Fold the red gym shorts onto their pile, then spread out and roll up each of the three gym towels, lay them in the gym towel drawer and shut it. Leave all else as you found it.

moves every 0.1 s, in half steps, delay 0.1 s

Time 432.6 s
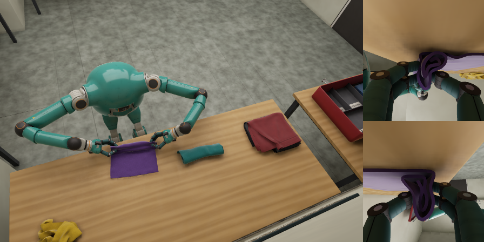C557 R426828404582554518477503597008t500487643i512513645m488512644e305796414 L482827415418554483518497402006t500513641i512489644m488490643e557801495

Rt500504499i500495498m500496499 L500500500500500500500t500493498i500507499m500506499
Rt500501500i500497499m500497500 Lt500497500i500504500m500503500
Rt500500501i500498500m500498500 L500502500t500499501i500502500m500501501
Rt500499500i500499500m500499500 Lt500500501i500502500m500501501
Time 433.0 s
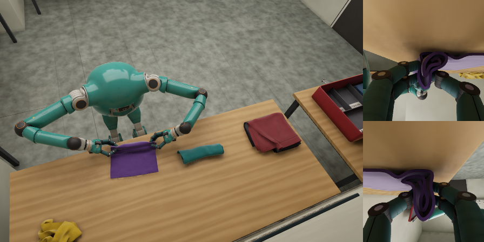C557 R426828404582554517477503597010t500486644i512513646m488512645e305796414 L482827415418554483519497402009t500515643i512489645m488490644e557800495

R501500502t500499500i500499500m500499500 Lt500500501i500501500m500500501
L500500500t500501500
Rt500500501i500499500 Lt500501500i500501500
R498498501t500500501m500499500
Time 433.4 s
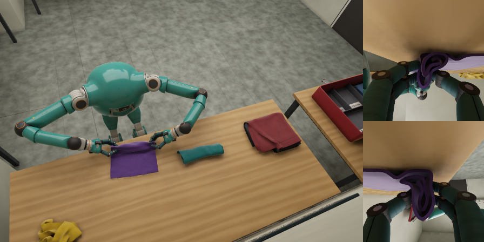C557 R426828404582554517477503597013t500483644i512514646m488513646e305796414 L482828415418554483519497402011t500517644i512488646m488488646e557801495

Ri500499500m500500501 Lt500500501
R500500500 Lt500500501i500501500m500500501
Rm500499500
hold
